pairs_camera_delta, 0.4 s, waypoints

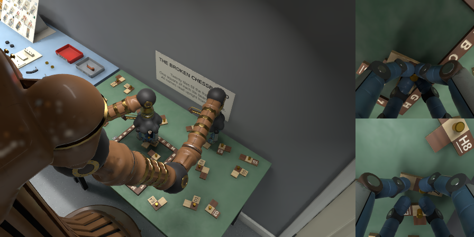R 154 90 1414, -4 64 76, 94 -24 26, 26, tips 0 -23 179, 22 0 178, 0 23 178, -23 0 179. L -142 94 1391, -4 64 77, -67 -59 46, 7, tips 0 13 178, 14 0 179, 0 -14 179, -13 0 179. Base. Camera 1202, 3 -64 -77

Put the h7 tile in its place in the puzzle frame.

R: position x=+19 y=+1 z=+11 rotation rx=+0.4 ry=+2.8 rz=+2.3 grip=-1 index index_x=-1 index_y=+0 index_z=+0 middle middle_x=+0 middle_y=-1 middle_z=+0 ring ring_x=+0 ring_y=+0 ring_z=-1 | L: position x=+9 y=+11 z=+0 rotation rx=-0.5 ry=+6.1 rz=+6.9 grip=-7 thumb thumb_x=+0 thumb_y=-12 thumb_z=-6 index index_x=-16 index_y=-2 index_z=-9 middle middle_x=+2 middle_y=+18 middle_z=-11 ring ring_x=+17 ring_y=+0 ring_z=-10 | base forward=+0 left=+0 turn_left=+0.0
